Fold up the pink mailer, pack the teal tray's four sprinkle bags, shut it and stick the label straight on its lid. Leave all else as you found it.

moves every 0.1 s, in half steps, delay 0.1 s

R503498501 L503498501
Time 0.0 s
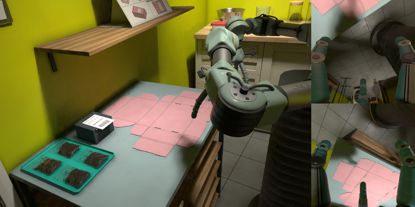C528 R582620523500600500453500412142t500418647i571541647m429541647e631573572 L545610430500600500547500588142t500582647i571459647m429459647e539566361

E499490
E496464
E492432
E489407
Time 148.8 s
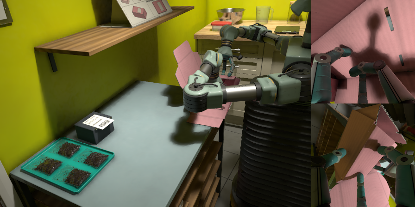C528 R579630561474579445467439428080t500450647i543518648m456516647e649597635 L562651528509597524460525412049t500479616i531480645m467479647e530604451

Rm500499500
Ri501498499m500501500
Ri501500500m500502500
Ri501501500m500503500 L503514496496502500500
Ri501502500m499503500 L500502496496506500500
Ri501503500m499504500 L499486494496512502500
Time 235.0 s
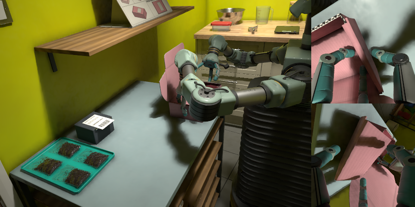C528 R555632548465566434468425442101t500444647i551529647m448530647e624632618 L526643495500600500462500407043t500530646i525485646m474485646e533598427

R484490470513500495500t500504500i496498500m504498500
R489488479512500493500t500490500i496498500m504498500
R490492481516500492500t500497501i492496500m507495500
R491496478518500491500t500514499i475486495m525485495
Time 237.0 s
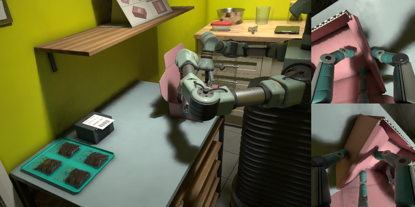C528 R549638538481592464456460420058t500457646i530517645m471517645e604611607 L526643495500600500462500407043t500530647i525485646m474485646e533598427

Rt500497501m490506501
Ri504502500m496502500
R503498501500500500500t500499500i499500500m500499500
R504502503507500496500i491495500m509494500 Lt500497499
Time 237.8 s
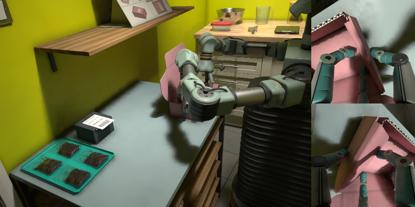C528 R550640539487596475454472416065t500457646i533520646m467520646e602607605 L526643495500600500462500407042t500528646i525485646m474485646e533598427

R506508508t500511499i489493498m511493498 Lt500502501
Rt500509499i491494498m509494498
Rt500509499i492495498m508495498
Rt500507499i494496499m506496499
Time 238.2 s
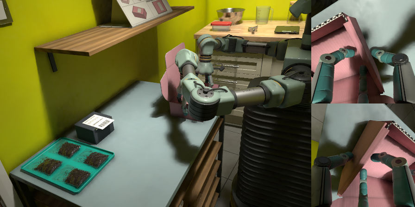C528 R551642541491598482453480414040t500468645i522513643m478513643e600603603 L526643495500600500462500407043t500530647i525485646m474485646e533598427

Rt500504500i499499501m501499501
R503498501505500497500t500505499i497498500m503498500
R505500504512500493500t500505499i497497499m504497499
R506502506519500490500t500508498i494496498m506496498
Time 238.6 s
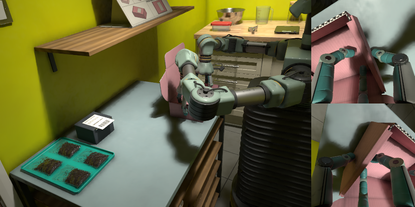C528 R551642541493599485453484413031t500473645i518511643m482511643e599601602 L526643495500600500462500407043t500530647i525485646m474485646e533598427

R506504506521500489500i494496498m506496498
R505502504518500491500t500507499i495496499m505496499
Rt500506499i496497499m504497499
Rt500506499i496497499m504497499
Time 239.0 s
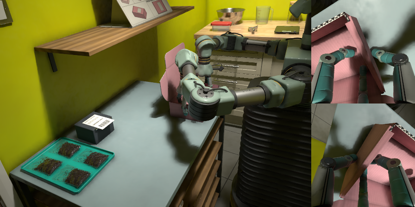C528 R551643542498600496452495412020t500478644i514508643m487508642e597597598 L526643495500600500462500407043t500530647i525485646m474485646e533598427

R503498501t500506499i496497499m504497499
Ri496497499m504497499
Rt500503500i499499501m501499501
R503498501503500501500t500505498i497498499m503498499
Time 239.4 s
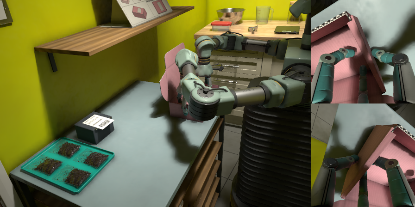C528 R551643542499600496452496412014t500481645i511507642m490507642e597596598 L526643495500600500462500407043t500530647i525485646m474485646e533598427

R504498503506500499500t500506498i497497499m503497499
R504500503505500497500t500507498i495496498m505496498
R503498501504500498500
Rt500506498i496497498m504497498
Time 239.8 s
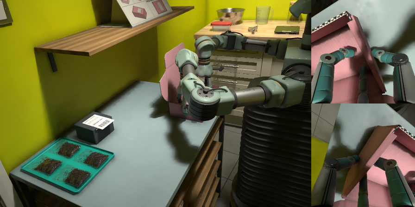C528 R552644543500600499452499412008t500483645i508505642m492505642e596595597 L526643495500600500462500407044t500530647i525485646m474485646e533598427

Rt500507497i496497498
hold
Rm504497498 Lt500499499
R503498501m504496498
Ri497496498
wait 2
L500484496t500508500i508496501m493496500
L496468488t500519499i515492500m485492500
L498442488t500522500i518490500m482490500
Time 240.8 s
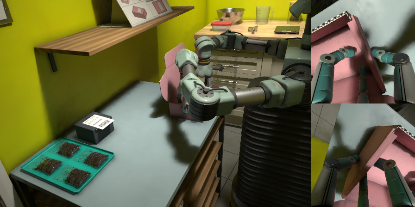C528 R552644543500600500452499412007t500484645i508505642m493505642e596595597 L526643495500600500462500407047t500532646i527484646m473484647e533598427

L502424490t500514500
L506418494t500505501
L512422496503500501500
L525438500514502501500
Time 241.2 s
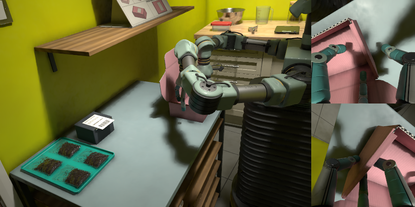C528 R552644543500600500452499412007t500484645i508505642m493505642e596595597 L525631493500600500462500407086t500553646i544475646m456475647e534590426

L539452505526502502500
L560464511533504503500
L580470519535504502500
Rt500507497i497495498m503495498 L592476528536504504500
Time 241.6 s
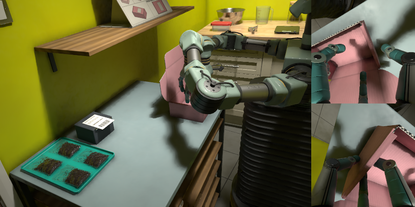C528 R552644543500600500452499412007t500484645i507505642m493505642e596595597 L531622494498599513461512409087t500552647i545474646m455474646e536590422

L594482532535502502500
L587490536530502502500
L582498540525502500500
L578502549516502501500
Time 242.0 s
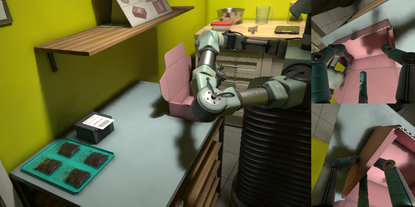C528 R552644543500600500452499412007t500484645i507505643m493505643e596595597 L547619500497594534459530414087t500552647i545474646m455474646e535596421

L576504557
L574508563502502499500
L571514562
L568520561
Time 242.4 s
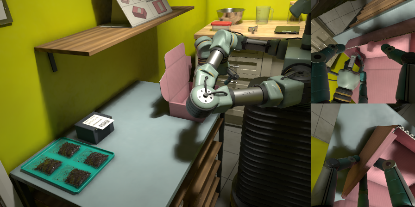C528 R552644543500600500452500412007t500484645i507505643m493505643e596595597 L560620510497591541458536416087t500552647i545474646m455474646e532598433

L560526559
L549532553
L535536545
L523540531
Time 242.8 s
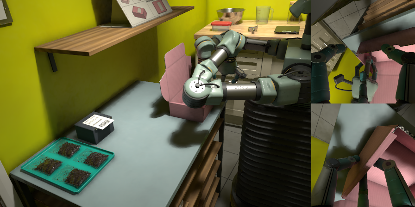C528 R552644543500600500452499412007t500484645i507505643m493505643e596595597 L572625521497591540458535416087t500552647i545474646m455474646e530600454

L515538519
L509526509
hold
hold
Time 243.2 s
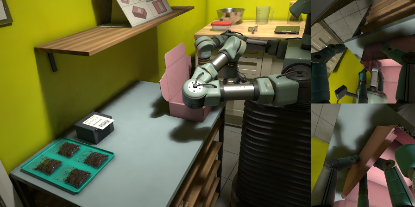C528 R552644543500600500452499412007t500484645i507505643m493505643e596595597 L574631525497591540458536416087t500552647i545474646m455474646e530604457

hold
Rt500508497i498495498m503494498 L503510501
L503520501
L503526501
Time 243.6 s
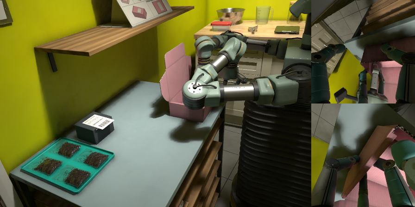C528 R552644543500600500452499412006t500484645i507505643m493505643e596595597 L574633525497591541458536417087t500552647i545474646m455474646e530604457

L503524501
L500522500
L499524498
L499528498
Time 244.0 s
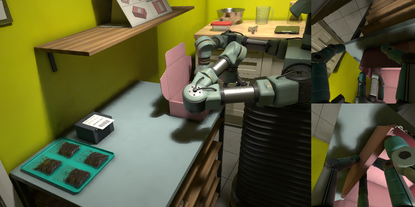C528 R552644543500600500452500412007t500484645i507504643m493504643e596595597 L574636525496591542458537417089t500552647i545474646m455471645e530608456

L499528498
L500526500m501506502
Lm502508503
Lm503510504
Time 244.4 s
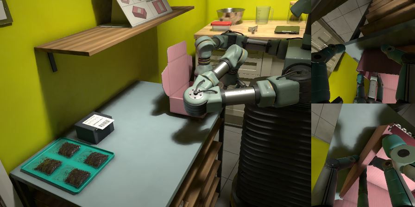C528 R552644543500600500452500412007t500483646i507504643m493504643e596595597 L574638524495589545457538418092t500552647i545474646m454464644e530610454

Lm503513504
Lm503516504
Lm504518503
Ri499497499m502495497 L498518496m504520503
